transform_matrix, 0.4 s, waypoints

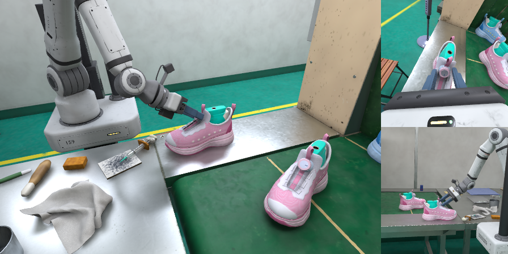R 360 388 115, 0 80 -60, 92 24 31, 38. Camera 948 205 450, -82 23 -52, 30 95 -5
matrix: -0.392 0.920 -0.005 0.360 0.548 0.238 0.802 0.388 0.739 0.312 -0.597 0.115; gripper: 0.038

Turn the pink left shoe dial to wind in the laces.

matrix: -0.659 0.752 -0.005 0.360 0.448 0.398 0.801 0.388 0.604 0.525 -0.599 0.114
